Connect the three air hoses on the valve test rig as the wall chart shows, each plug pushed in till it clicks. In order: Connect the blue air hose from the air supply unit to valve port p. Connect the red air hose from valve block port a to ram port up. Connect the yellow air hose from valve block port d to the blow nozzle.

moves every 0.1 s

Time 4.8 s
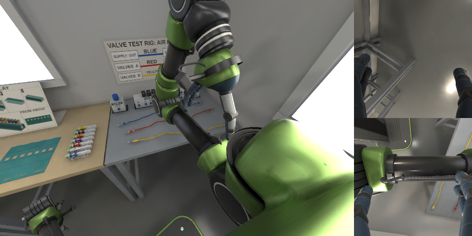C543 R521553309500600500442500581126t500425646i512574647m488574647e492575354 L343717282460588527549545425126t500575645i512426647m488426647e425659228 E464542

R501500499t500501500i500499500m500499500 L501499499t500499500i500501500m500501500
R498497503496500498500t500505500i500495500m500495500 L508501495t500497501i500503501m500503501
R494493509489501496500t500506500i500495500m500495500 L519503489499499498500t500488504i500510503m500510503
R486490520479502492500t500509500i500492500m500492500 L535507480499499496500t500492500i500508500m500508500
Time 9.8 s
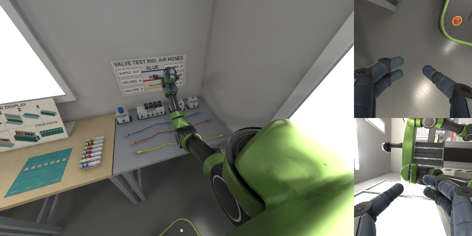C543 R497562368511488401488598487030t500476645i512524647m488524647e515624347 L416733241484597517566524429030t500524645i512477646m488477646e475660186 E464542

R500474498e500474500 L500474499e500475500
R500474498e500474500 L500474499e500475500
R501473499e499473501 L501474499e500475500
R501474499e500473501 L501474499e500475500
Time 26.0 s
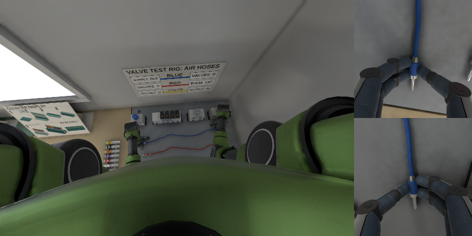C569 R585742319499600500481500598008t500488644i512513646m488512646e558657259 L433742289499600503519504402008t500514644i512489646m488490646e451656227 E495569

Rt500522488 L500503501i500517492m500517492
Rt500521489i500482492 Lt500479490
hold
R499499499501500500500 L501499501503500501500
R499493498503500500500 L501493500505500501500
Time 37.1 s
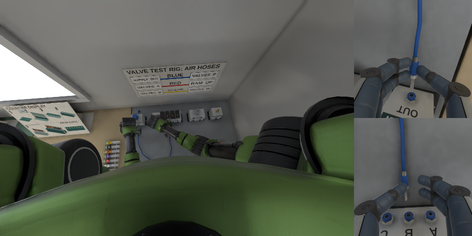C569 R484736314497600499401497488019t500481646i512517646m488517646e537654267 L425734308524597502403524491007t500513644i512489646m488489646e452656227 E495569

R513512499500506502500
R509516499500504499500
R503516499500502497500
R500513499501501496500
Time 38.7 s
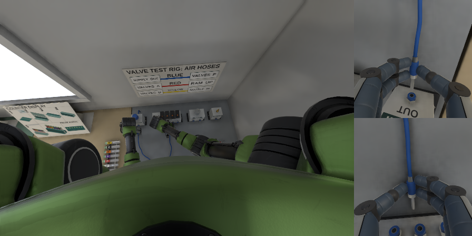C569 R487742315500600500400500495009t500485645i512511646m488511646e535654268 L425734308524597502403524491007t500513644i512489646m488490646e452656227 E495569

R501490498t500526487i500483492m500482491
R501480499t500523488m500481491
R501478499t500521489i500482492
R501485499500500500500t500515493i500486493m500485493
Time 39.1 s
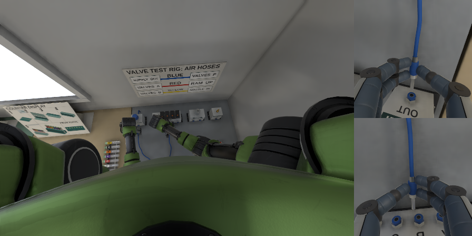C569 R487736314500600500400500494007t500487644i512511646m488511646e537654266 L425734308524597502403524491007t500513644i512489646m488490646e452656227 E495569

Rt500514494i500487494m500486494
hold
hold
R500494495500500502500
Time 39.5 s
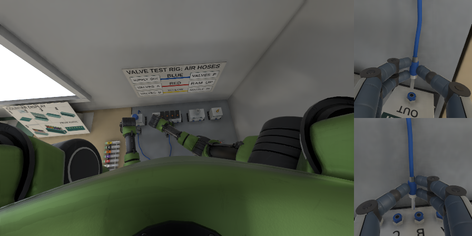C569 R487736314500600500400500494007t500487644i512511646m488511646e537655266 L425734308524597502403524491007t500513644i512489646m488490646e452656227 E495569

R498488490500500506500
R495479483499499511500
R490472480499499516500
R481468482499499517500
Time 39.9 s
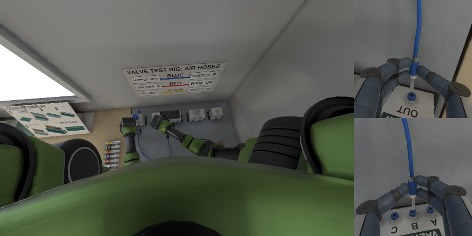C569 R484728309486599499401486494007t500487644i512511646m488511646e544656262 L425734308524597502403524491007t500513644i512489646m488490646e452656227 E495569

R472471486499499515500t500516493i500485493m500484493
R460487492499499509500t500519491i500483492m500483492
R455506495499499503500t500514494i500487494m500486494
R458520500
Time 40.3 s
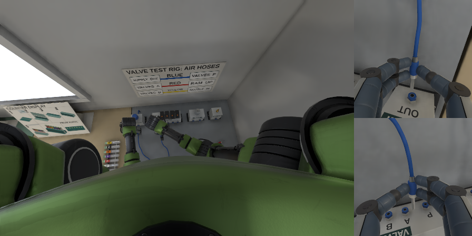C569 R470725306476597498403476493007t500487644i512511646m488511646e542656262 L425734308524597502403524491007t500513644i512489646m488490646e451656227 E495569

R468526503500499499500t500515494i500486494
R481522508500499500500t500517492i500484492m500483492
R492516511500499501500t500520490i500482491m500482491
R499509511t500521490i500482491m500481491
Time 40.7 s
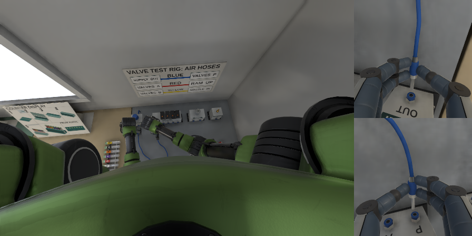C569 R464733309477597498403477492006t500487644i512511646m488510646e533653267 L425734308524597502403524491007t500513644i512489646m488490646e452656227 E495569

R501506509t500518492i500484493m500483492
R501503505t500513495i500488495m500487494
hold
hold
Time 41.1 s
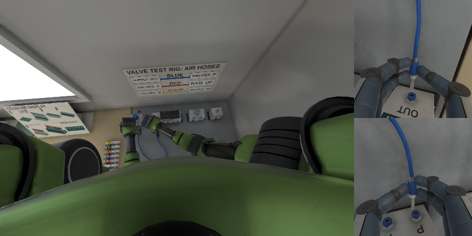C569 R463734311476597498403476491007t500486644i512511646m488510646e531653268 L425734308524597502403524491007t500513644i512489646m488490646e452656227 E495569

Rt500514494
R501500499
hold
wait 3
Lt500481491i500519490
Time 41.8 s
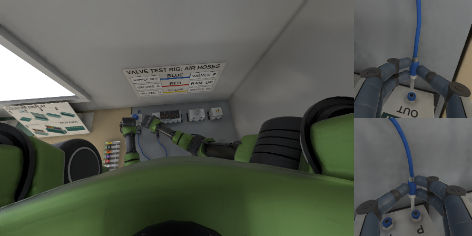C569 R463734311476597498403476491007t500487644i512510646m488510646e531653268 L425734308524597502403524491007t500513644i512489646m488490646e452656227 E495569

hold
hold
hold
hold
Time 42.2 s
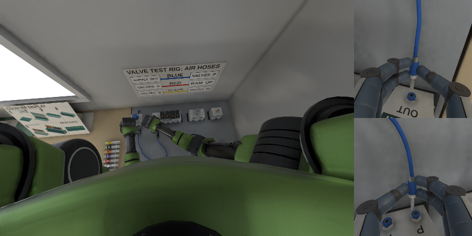C569 R463734311476597498403476491006t500487644i512510646m488510646e531653268 L425734308524597502403524491007t500513644i512490646m488490646e452656227 E495569

hold
hold
hold
R500499500500499500500 L501500501
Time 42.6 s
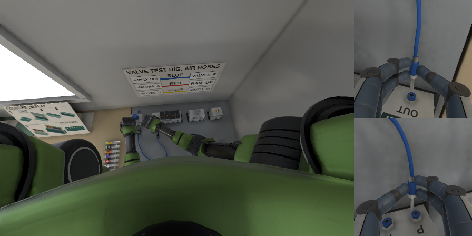C569 R463734311476597498403476491006t500487644i512510646m488510646e531653268 L425734308524597502403524491007t500513644i512490646m488490646e452656227 E495569

R500500501500498500500 L500500503
R498501504500496500500 L500501506
R498501507500495501500 L499501509500501500500
R497500510 L500501511
